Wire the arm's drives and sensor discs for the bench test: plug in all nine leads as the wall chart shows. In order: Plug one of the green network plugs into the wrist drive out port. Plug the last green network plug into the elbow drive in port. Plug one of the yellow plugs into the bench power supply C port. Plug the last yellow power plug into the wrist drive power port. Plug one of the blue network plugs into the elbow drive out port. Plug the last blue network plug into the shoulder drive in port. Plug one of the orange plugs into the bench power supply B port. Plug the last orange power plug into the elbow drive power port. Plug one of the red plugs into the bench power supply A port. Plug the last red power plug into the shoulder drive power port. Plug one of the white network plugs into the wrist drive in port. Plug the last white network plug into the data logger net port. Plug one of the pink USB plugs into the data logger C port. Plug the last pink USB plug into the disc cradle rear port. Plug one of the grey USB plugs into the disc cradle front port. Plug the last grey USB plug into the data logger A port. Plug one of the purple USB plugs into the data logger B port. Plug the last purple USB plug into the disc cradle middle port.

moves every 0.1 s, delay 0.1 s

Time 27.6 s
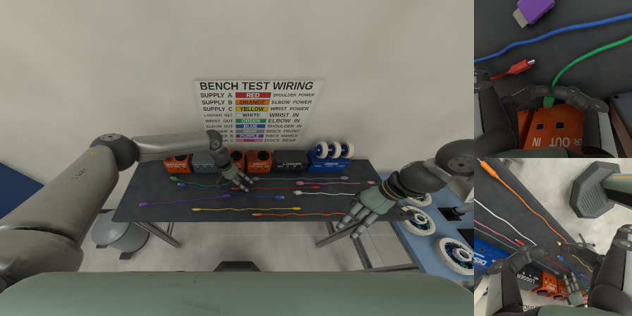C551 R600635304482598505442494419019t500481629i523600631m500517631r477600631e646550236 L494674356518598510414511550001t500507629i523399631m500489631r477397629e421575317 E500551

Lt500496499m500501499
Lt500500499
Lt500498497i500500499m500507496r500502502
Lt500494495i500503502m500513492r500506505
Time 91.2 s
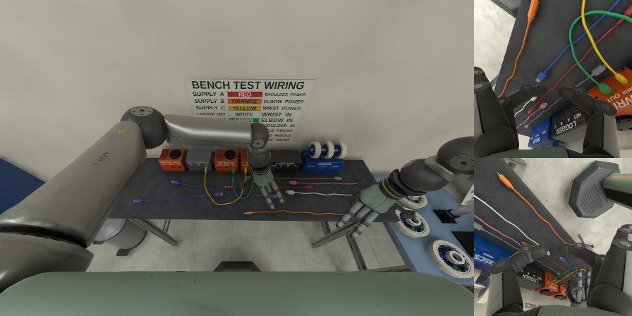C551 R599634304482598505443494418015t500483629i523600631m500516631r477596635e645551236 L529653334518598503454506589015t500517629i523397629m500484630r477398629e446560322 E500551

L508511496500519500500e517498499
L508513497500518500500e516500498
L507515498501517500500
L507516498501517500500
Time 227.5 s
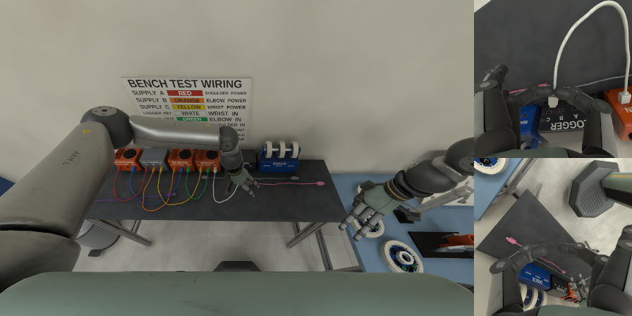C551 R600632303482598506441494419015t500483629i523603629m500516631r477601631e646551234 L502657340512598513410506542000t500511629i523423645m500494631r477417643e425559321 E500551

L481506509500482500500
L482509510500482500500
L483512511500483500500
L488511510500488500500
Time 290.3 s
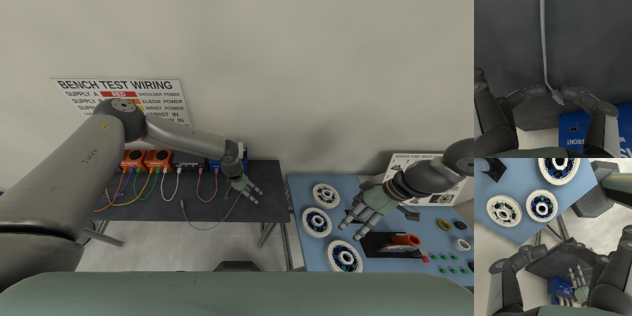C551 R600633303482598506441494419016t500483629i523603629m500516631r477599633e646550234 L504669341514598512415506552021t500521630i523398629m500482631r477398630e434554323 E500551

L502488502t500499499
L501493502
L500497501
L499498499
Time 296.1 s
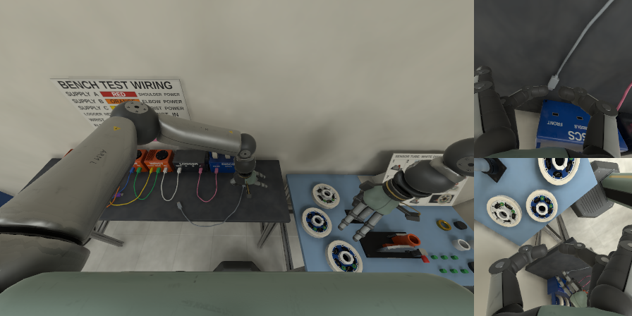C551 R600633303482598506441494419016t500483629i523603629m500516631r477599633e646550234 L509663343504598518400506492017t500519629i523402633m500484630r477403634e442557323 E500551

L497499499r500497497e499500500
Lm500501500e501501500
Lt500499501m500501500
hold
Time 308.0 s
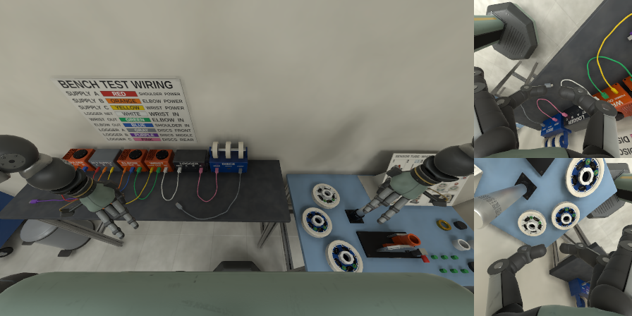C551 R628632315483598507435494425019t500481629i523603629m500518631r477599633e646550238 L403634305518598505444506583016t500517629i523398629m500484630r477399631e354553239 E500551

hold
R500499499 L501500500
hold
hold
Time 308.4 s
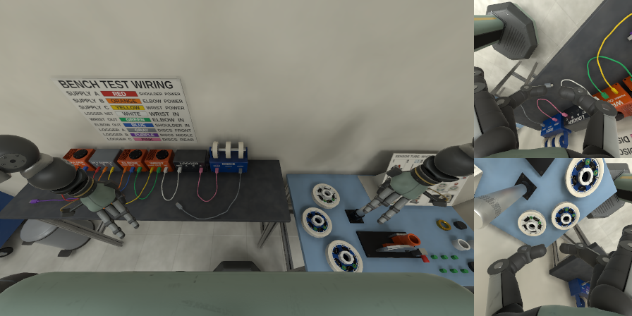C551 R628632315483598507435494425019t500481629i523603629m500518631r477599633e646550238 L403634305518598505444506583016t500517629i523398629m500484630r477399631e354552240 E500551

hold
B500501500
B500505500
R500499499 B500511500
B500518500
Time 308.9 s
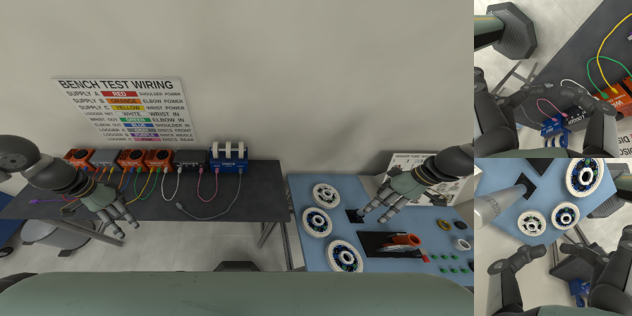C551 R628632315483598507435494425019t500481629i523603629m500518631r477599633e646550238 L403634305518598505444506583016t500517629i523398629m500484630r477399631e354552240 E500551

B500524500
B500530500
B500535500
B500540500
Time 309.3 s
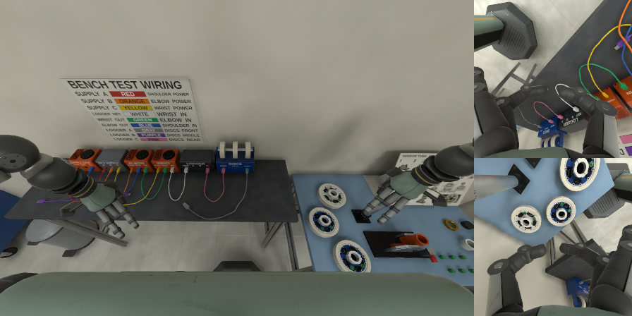C551 R627632315483598507435494425019t500481629i523603629m500518631r477599633e645550238 L402634305518598505444506583016t500517629i523398629m500484630r477399631e353552240 E500551

B500545500
B500550500
L498500499 B500554500
B500558500
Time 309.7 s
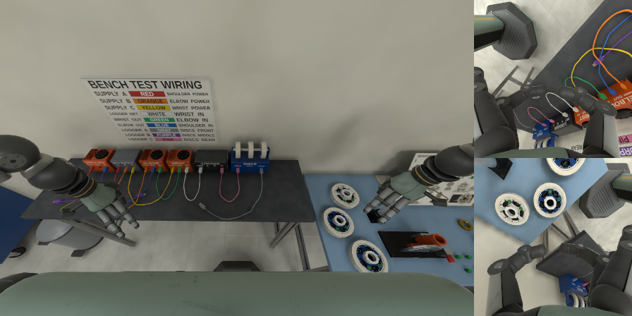C551 R628632315483598507435494425019t500481629i523603629m500518631r477599633e645550238 L403634305518598505444506583016t500517629i523398629m500484630r477399631e354552240 E500551

B500561500
B500564500
B500567500
B500569500
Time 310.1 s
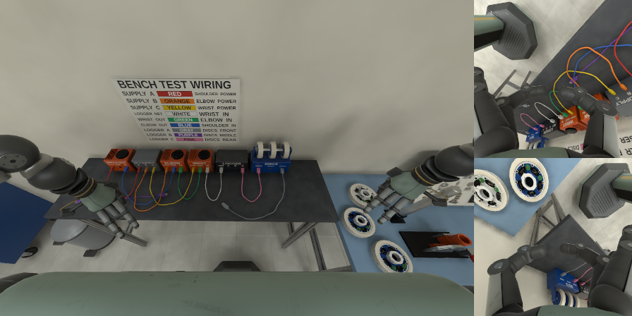C551 R628632315483598507435494425019t500481629i523603629m500518631r477599633e646550238 L403634305518598505444506583016t500517629i523398629m500484630r477399631e354552240 E500551

B500571500
B500572500
B500573500
B500575500
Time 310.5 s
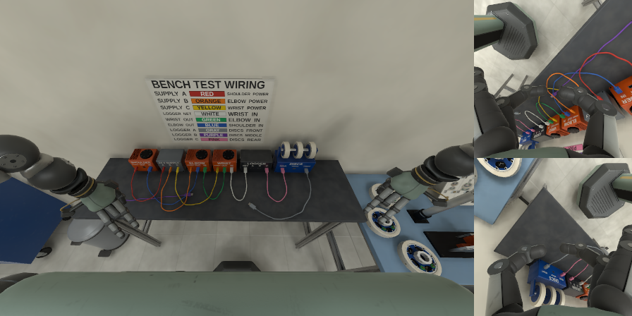C551 R628632315483598507435494425019t500481629i523603629m500518631r477599633e647550238 L403634305518598505444506583016t500517629i523398629m500484630r477399631e355552240 E500551

B500573500
B500572501
B500570500
B500569500
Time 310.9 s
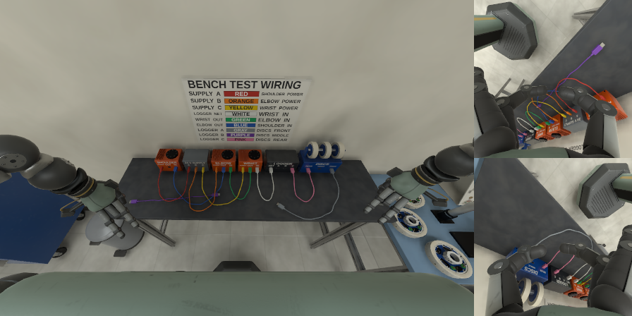C551 R628632315483598507435494425019t500481629i523603629m500518631r477599633e647550238 L403634305518598505444506583016t500517629i523398629m500484630r477399631e355552240 E500551

B500568500
B500565500
B500560500
B500557500
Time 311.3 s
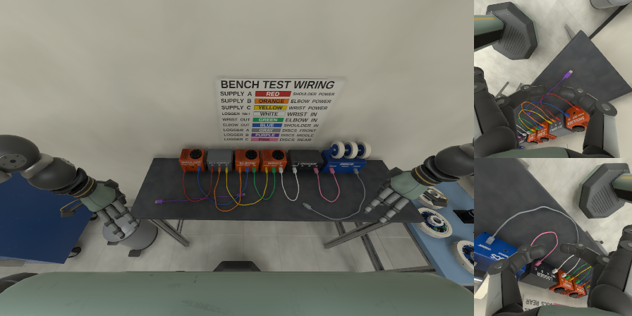C551 R628632315483598507435494425019t500481629i523603629m500518631r477599633e647550238 L403634305518598505444506583016t500517629i523398629m500484630r477399631e355552240 E500551

B500553500
B500549500
B500544500
B500540500
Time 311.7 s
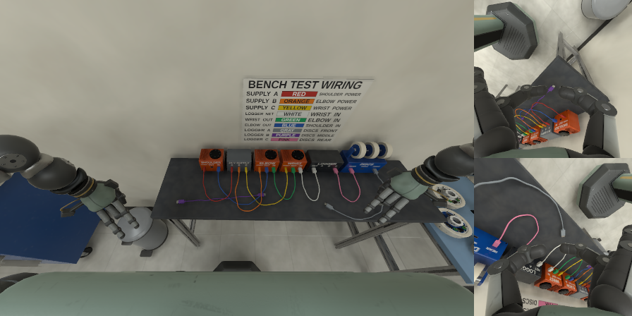C551 R628632315483598507435494425019t500481629i523603629m500518631r477599633e647550238 L403634305518598505444507583016t500517629i523398629m500484630r477399631e355552240 E500551

B500534500
B500529500
B500523500
B500516500
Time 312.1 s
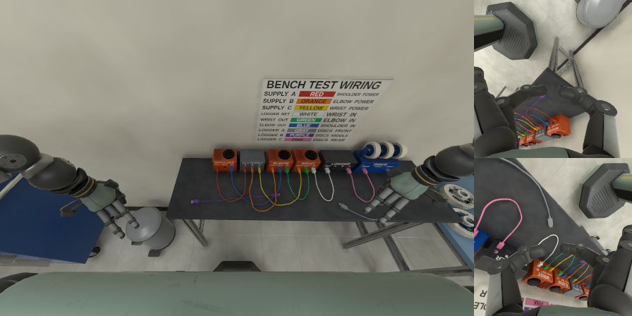C551 R628632315483598507435494425019t500481629i523603629m500518631r477599633e647550238 L403634305518598505444507583016t500517629i523398629m500484630r477399631e355552240 E500551

B500511500
hold
hold
hold
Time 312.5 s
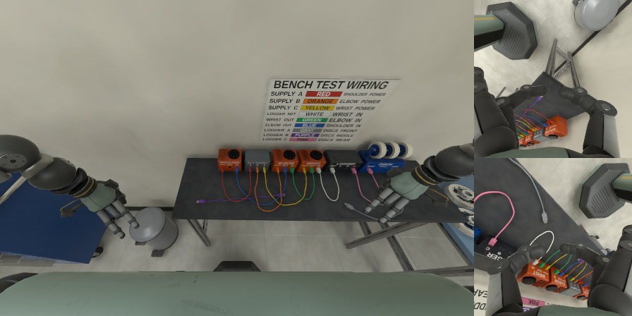C551 R628632315483598507435494425019t500481629i523603629m500518631r477599633e647550238 L403634305518598505444507583016t500517629i523398629m500484630r477399631e355552240 E500551

hold
hold
hold
R499507499
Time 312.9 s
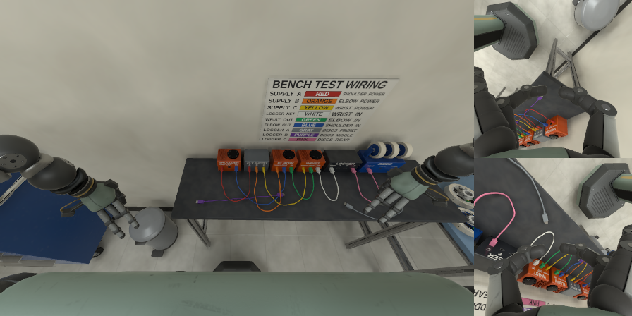C551 R628632315483598507435494425019t500481629i523603629m500518631r477599633e646550238 L403634305518598505444506583016t500517629i523398629m500484630r477399631e354552240 E500551

R500516500
R502524501
R502529501
R502531500
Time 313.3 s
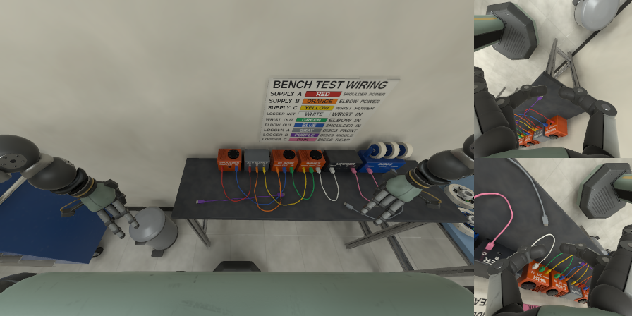C551 R628639315483598506435494425019t500481629i523603629m500518631r477599633e646551239 L403634305518598505444506583016t500517629i523398629m500484630r477399631e354552240 E500551

R501531501
R501531501
R501530501
R501525500
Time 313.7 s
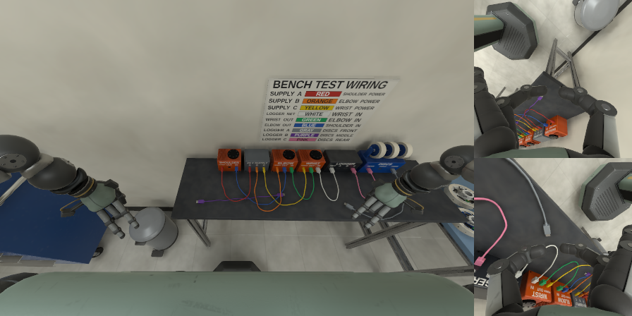C551 R629653316483598506435493425019t500481629i523603629m500518631r477599633e646552243 L403634305518598505444506583016t500517629i523398629m500484630r477399631e354552240 E500551

R501517499
R501509499
R500503499
hold
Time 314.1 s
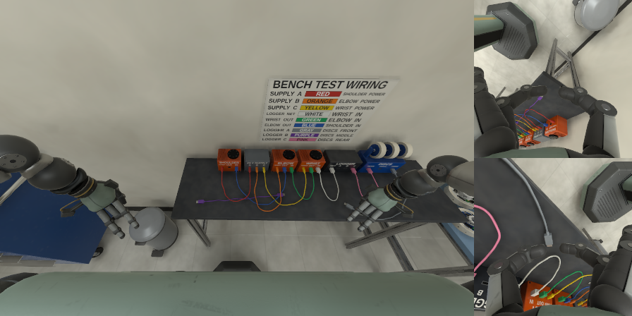C551 R629661316483598506435494425019t500481629i523603629m500518631r477599633e645554246 L403634305518598505444506583016t500517629i523398629m500484630r477399631e354552240 E500551

hold
R501507500t500502500m500498500
R503516501501499500500t500503499i500499501m500496498r500503497
R504521501t500501500i500500501m500499500r500504496
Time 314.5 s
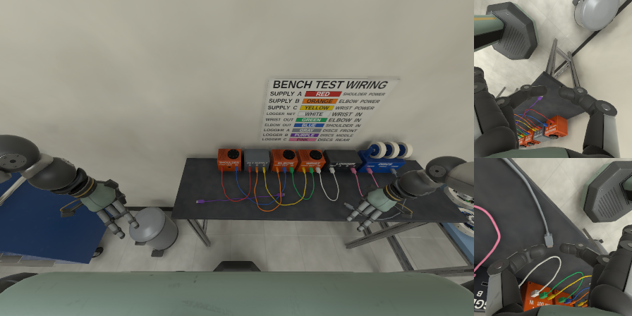C551 R629663317483598507435494425019t500481629i523603629m500517631r477599633e645554247 L403634305518598505444506583016t500517629i523398629m500484630r477399631e354552240 E500551

R503521501r500502498
R501517500t500500501m500501501
R500511500
R500505499i500501499r500502498
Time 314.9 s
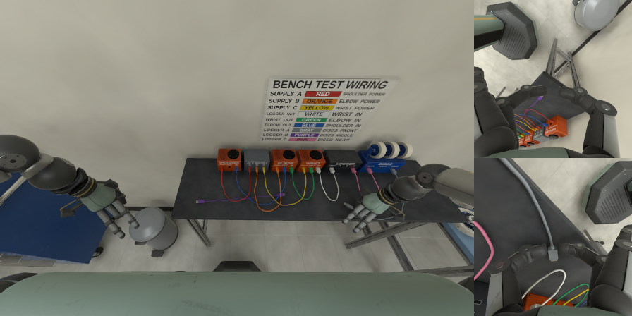C551 R630672317483598507435494424016t500482628i523602630m500516630r477597634e644557251 L403634305518598505444506583016t500517629i523398629m500484630r477399631e354552240 E500551

hold
hold
hold
R499501499t500503501m500497500r500507494
Rt500504501m500495500
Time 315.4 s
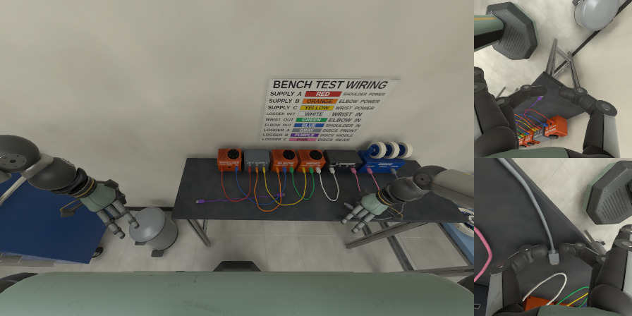C551 R631673318483598508435495424016t500483628i523601630m500516631r477595635e644557251 L403634305518598505444506583016t500517629i523398629m500484630r477399631e354552240 E500551

R498500499m500495500
Rt500503501m500495500
Rt500503501m500495500
Rt500503500m500495500
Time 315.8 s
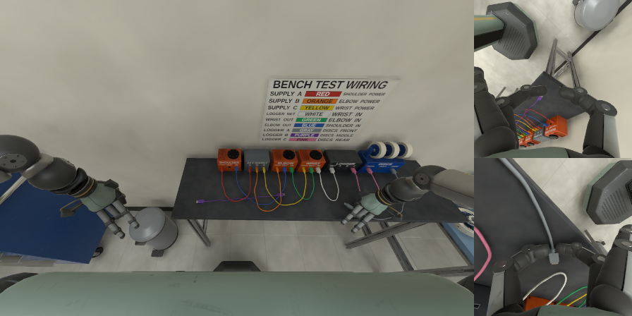C551 R630673318483598508435495424007t500487629i523601630m500511631r477600631e644557251 L403634305518598505444506583016t500517629i523398629m500484630r477399631e354552240 E500551

Rt500503500m500495500
Rt500501500m500499500
Rt500502499i500500499m500494497r500501499
Rt500503498i500499501r500499500
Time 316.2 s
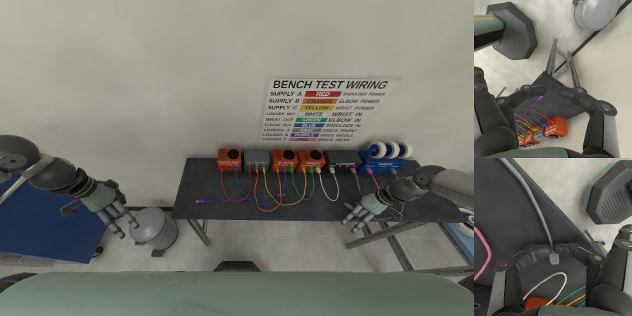C551 R630673318483598508435495424001t500489629i523601630m500507631r477601631e644557252 L403634305518598505444506583016t500517629i523398629m500484630r477399631e354552240 E500551

Ri500498502r500498501
Rr500499501
Ri500503497r500503497
Rr500503497
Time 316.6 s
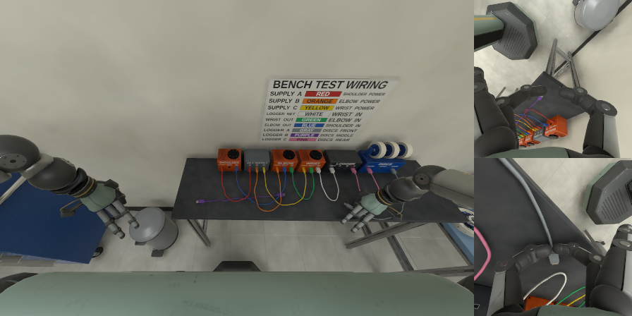C551 R630673318483598507435494424000t500489628i523599633m500507631r477596635e644557251 L403634305518598505444506583016t500517629i523398629m500484630r477399631e354552240 E500551

Rr500503497
hold
Rr500504497
hold
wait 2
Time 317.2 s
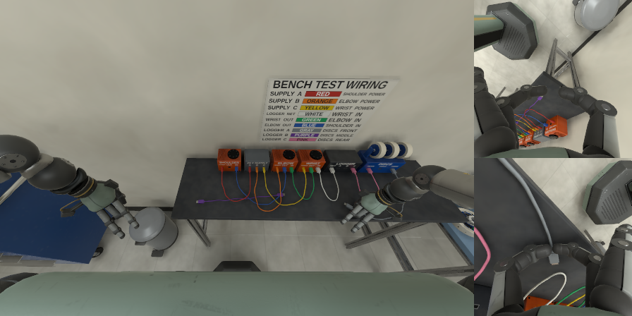C551 R630673318483598507435494424000t500489628i523598633m500507631r477597634e644557252 L403634305518598505444506583016t500517629i523398629m500484630r477399631e354552240 E500551

hold
hold
R500493499
R500485499
R500474500500500500500r500503497
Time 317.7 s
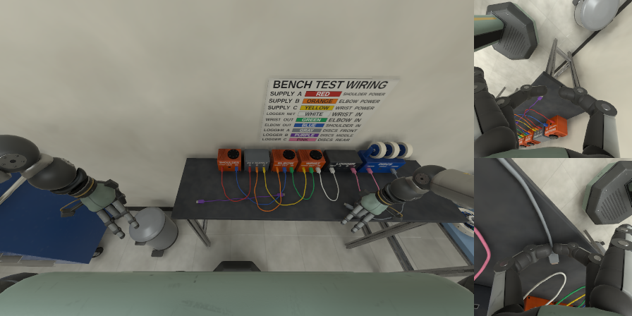C551 R630672318483598507435494424000t500489628i523598633m500507631r477599633e644557251 L403634305518598505444506583016t500517629i523398629m500484630r477399631e354552240 E500551

R499468500
R499469504500504500500r500503497
R499473510500509500500
R498482516500513500500
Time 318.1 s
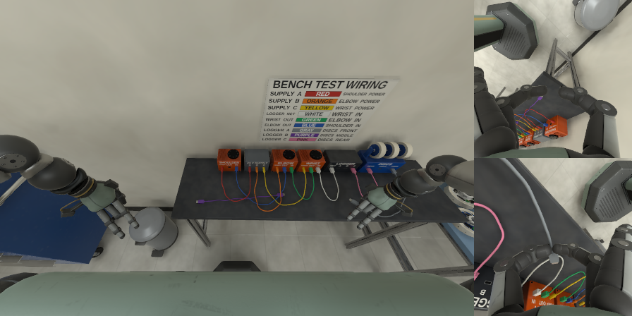C551 R630660318483598508433494426000t500489628i523598633m500507631r477599633e645554247 L403634305518598505444506583016t500517629i523398629m500484630r477399631e354552240 E500551

R498492518500516500500
R498496519500518500500
R498497518500518500500
R498497518500517500500
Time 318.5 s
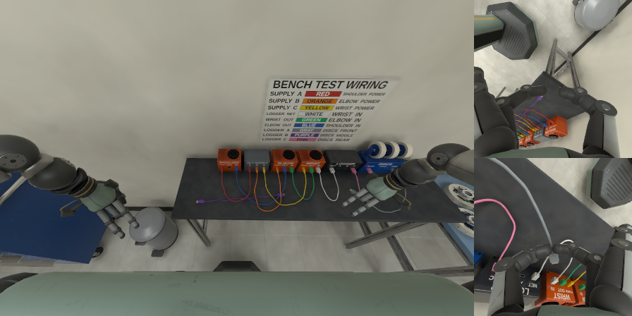C551 R630655326485598511418494443000t500489628i523598633m500507631r477599633e645554250 L403634305518598505444506583016t500517629i523398629m500484630r477399631e354552240 E500551

R498498519501517500500e498499516
R498500519501517499500
R498502521501518499500
R498507522500518500500
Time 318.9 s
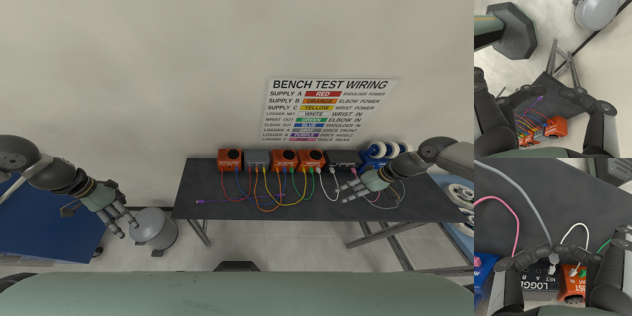C551 R629655335489598514406494466000t500489628i523598633m500507631r477599633e644554256 L403634305518598505444506583016t500517629i523398629m500484630r477399631e354552240 E500551

R498509523500517500500
R498512523501516499500
R498513521501514499500
R499512514501510500500
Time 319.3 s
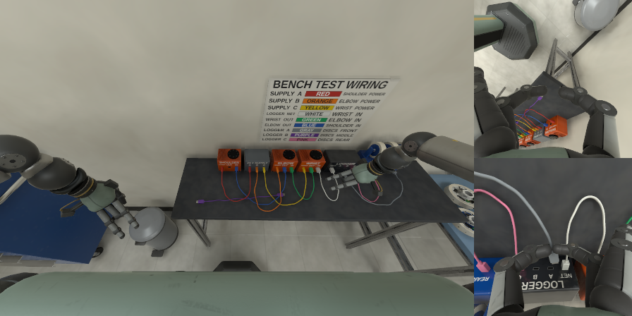C551 R628659345493598517401494491000t500489628i523598633m500507631r477599633e641557265 L403634305518598505444506583016t500517629i523398629m500484630r477399631e354552239 E500551

R499509509501506500500
R500506504
R500503502
hold
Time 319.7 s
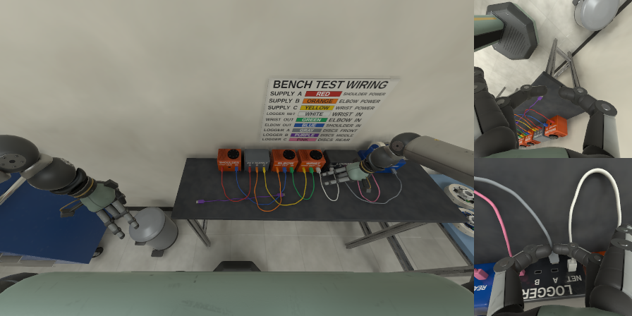C551 R628664350495598518400494502000t500489628i523598633m500507631r477599633e638559270 L403634305518598505444506583016t500517629i523398629m500484630r477399631e354553239 E500551

hold
R500499499
hold
R500499499500501500500
hold
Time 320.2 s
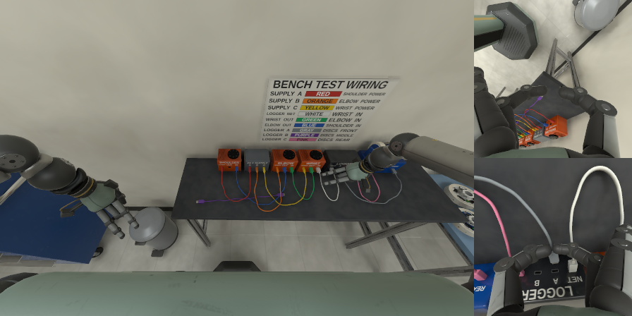C551 R628664351495598518400494502000t500489628i523598633m500507631r477599633e638559271 L403634305518598505444506583016t500517629i523398629m500484630r477399631e354552239 E500551

hold
R501499504498500500500
R501499510496501501500
R501499515496501501500
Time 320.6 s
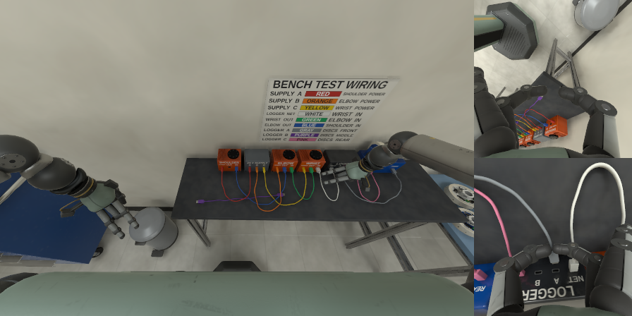C551 R628664352495599516400494503000t500489628i523598633m500507631r477599633e637560272 L403634305518598505444506583016t500517629i523398629m500484630r477399631e354553240 E500551

R501499516496501500500
R501498513
R500499510r500503497
R501499507
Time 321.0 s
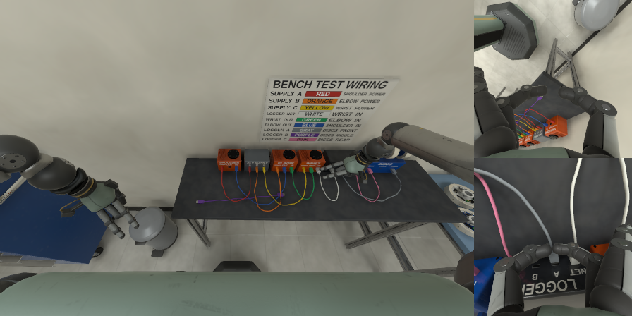C551 R629664358494599511400493504000t500489628i523598633m500507631r477600631e633561281 L403634305518598505444506583016t500517629i523398629m500484630r477399631e354552239 E500551

R500499507500501500500
R499499507r500503497
hold
hold
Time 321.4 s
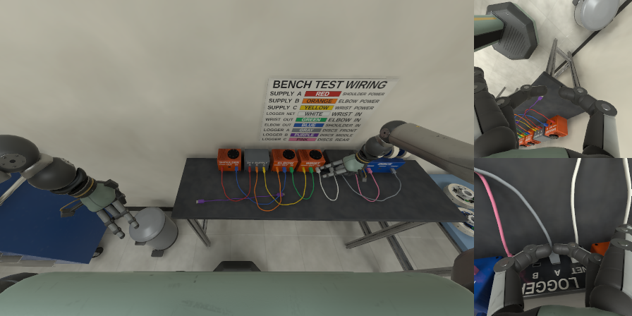C551 R629664360493599511400493504000t500489628i523598633m500507631r477601630e631561284 L403634305518598505444506583016t500517629i523398629m500484630r477399631e354553240 E500551

hold
R498499506503502500500
R497499508504504500500
R498497510499502499500
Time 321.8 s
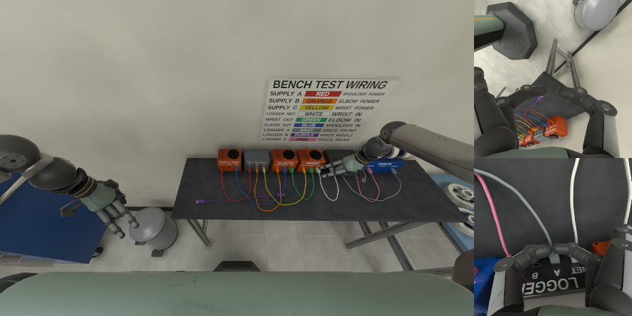C551 R629664360494599512400493506000t500489628i523598633m500507631r477602630e631562283 L403634305518598505444506583016t500517629i523398629m500484630r477399631e354552240 E500551

R498496511495499499500
R497497511497502500500r500503497
R496498510502507500500
R497499510504505500500
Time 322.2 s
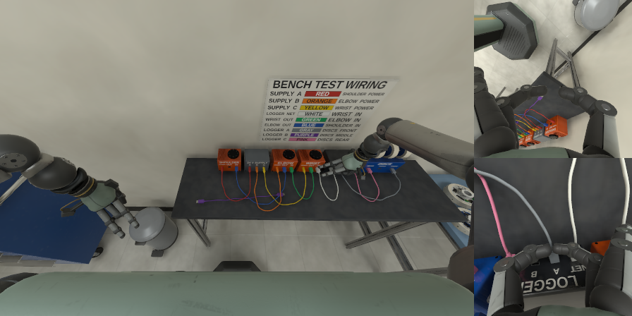C551 R628663361494599508400493507000t500489628i523598633m500507631r477601630e629562288 L403634305518598505444506583016t500517629i523398629m500484630r477399631e355552241 E500551

R499499510503502500500
Rr500503497
Rm500496498
hold
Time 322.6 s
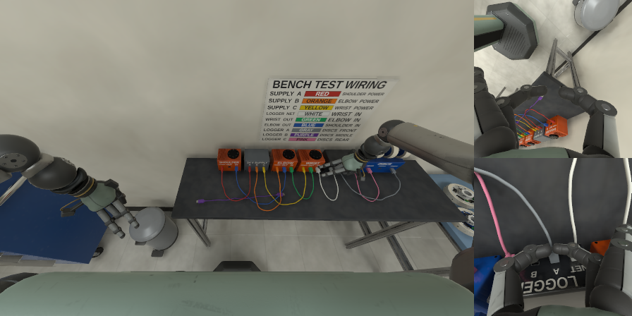C551 R628664361493599511400493506000t500489628i523598633m500507631r477601630e630562286 L403634305518598505444506583016t500517629i523398629m500484630r477399631e354552241 E500551

hold
R498498506
R498498503
R499499499
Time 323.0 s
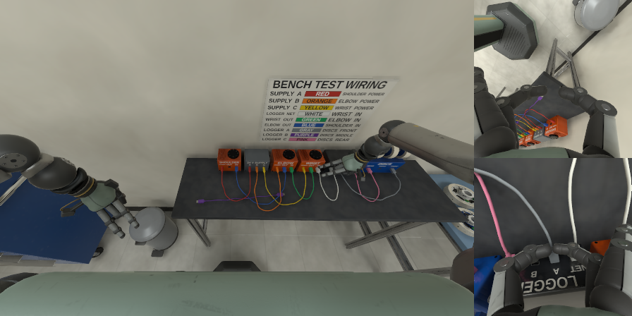C551 R628664361494599511400493506000t500489628i523598633m500507631r477601630e630562285 L403634305518598505444506583016t500517629i523398629m500484630r477399631e354552241 E500551

R499499497
R499499497
hold
hold
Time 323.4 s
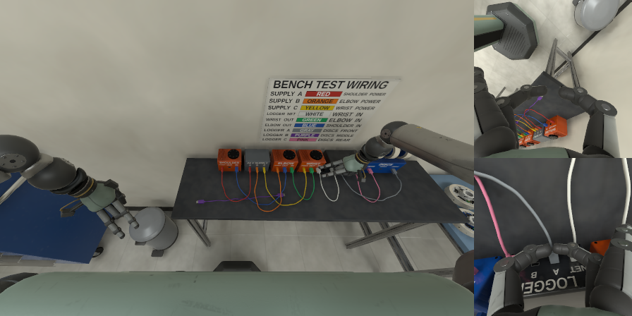C551 R628664359494599512401493507000t500489628i523598633m500507631r477601631e632561282 L403634305518598504444506583016t500517629i523398629m500484630r477399631e354552239 E500551

hold
Rt500500501i500503498m500503500r500498502
Rt500496501m500508500r500498501
Rt500492500i500504496m500512499r500499501
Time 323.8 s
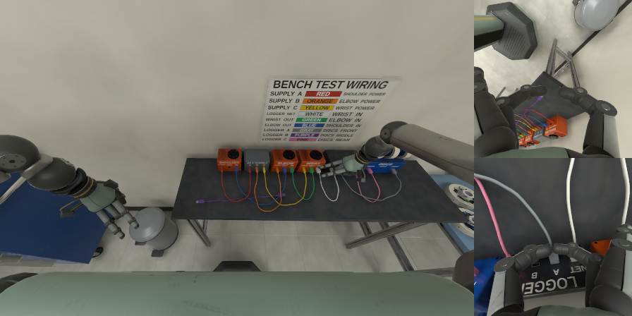C551 R628664359494599512401493508001t500489629i523599632m500507631r477600631e632562282 L403634305518598505444506583016t500517629i523398629m500484630r477399631e354553239 E500551

Rm500508500r500500499
R501500499t500496500i500502498m500503500r500503497
hold
R501499499r500504496
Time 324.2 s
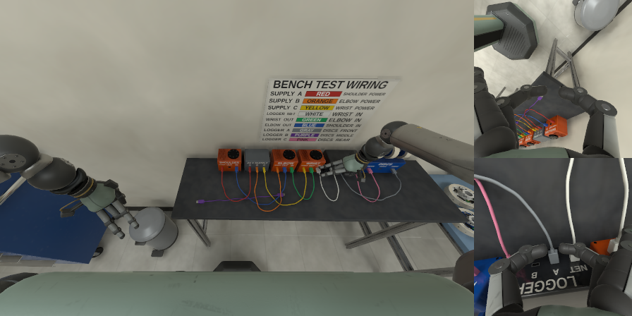C551 R628663359494599512401493508016t500482629i523602629m500516630r477600632e632561282 L403634305518598505444506583016t500517629i523398629m500484630r477399631e354552239 E500551

R500492498502501499500r500504496
R498483496504500498500r500505495
R490475486504495499500
R480473475503490500500
